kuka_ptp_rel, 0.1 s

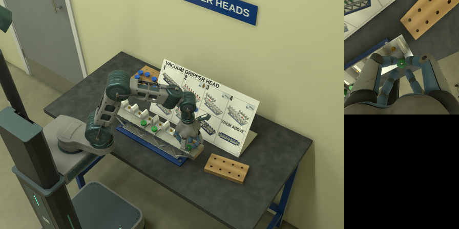R joints 76 -24 18 100 0 62 113, 333 -470 158, 0 -1 -100, -97 -25 0, 32, tips 0 -25 158, 26 0 158, 0 25 157, -25 0 157. Torso joints 591. Base. Camera -648 -1170 1579, 55 44 -71, 60 -80 -3

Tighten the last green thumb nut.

GRIP(31.4)
